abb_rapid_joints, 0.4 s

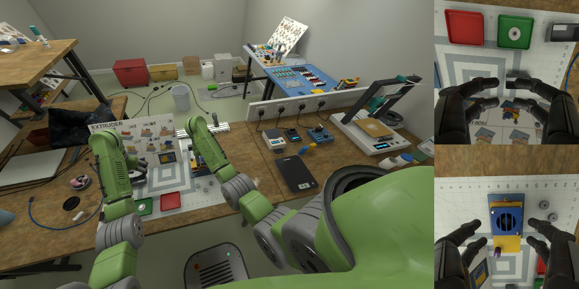R joints -15 12 44 52 129 136 -32, 562 -69 102, 0 0 -100, -100 7 0, 81, tips 18 -52 147, 18 45 147, -18 44 147, -18 -45 147. L joints 6 2 53 59 116 153 18, 538 249 138, 0 0 -100, 2 100 0, 22, tips 18 19 131, 18 -19 130, -18 -19 130, -18 18 130. Torso joints 843. Base. Camera 108 -21 784, 60 -19 -78, -29 -96 0
T_ROB_R: MoveAbsJ [-14.9,11.7,43.9,51.6,128.7,136.4,-32.4], vmax, fine, tool0;
T_ROB_R: g_MoveTo 80.5;
T_ROB_R: Set_thumb [18.3,-51.6,147.0];
T_ROB_R: Set_index [18.4,44.9,146.8];
T_ROB_R: Set_middle [-18.4,44.5,146.7];
T_ROB_R: Set_ring [-18.4,-44.7,146.8];
T_ROB_L: MoveAbsJ [6.4,2.3,53.1,59.4,115.6,153.0,18.4], vmax, fine, tool0;
T_ROB_L: g_MoveTo 22.2;
T_ROB_L: Set_thumb [18.4,19.2,130.5];
T_ROB_L: Set_index [18.4,-19.0,130.2];
T_ROB_L: Set_middle [-18.4,-19.0,130.2];
T_ROB_L: Set_ring [-18.4,18.4,130.1];
Set_torso [843.0];
Set_base [0.0,0.0,0.0];

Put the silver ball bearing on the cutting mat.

T_ROB_R: MoveAbsJ [-14.9,12.0,41.3,52.3,130.9,133.3,-30.2], vmax, fine, tool0;
T_ROB_R: g_MoveTo 68.5;
T_ROB_R: Set_thumb [18.3,-45.9,147.0];
T_ROB_R: Set_index [18.4,35.1,146.3];
T_ROB_R: Set_middle [-18.4,35.0,146.2];
T_ROB_R: Set_ring [-18.4,-35.1,146.3];
T_ROB_L: g_MoveTo 22.4;
T_ROB_L: Set_thumb [18.4,18.9,129.9];
T_ROB_L: Set_index [18.4,-18.6,130.2];
T_ROB_L: Set_middle [-18.4,-18.6,130.2];
T_ROB_L: Set_ring [-18.4,18.6,130.2];
